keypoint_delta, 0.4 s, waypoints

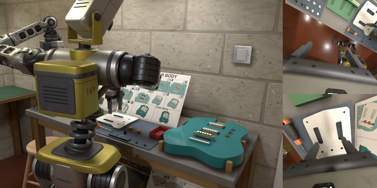R -141 437 1288, 0 100 0, 57 0 82, 74. L -448 181 1233, 0 100 0, 93 0 -36, 110. Base. Camera 503, 0 26 97, 100 -1 0

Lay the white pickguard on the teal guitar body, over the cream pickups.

R500545500 B500500500
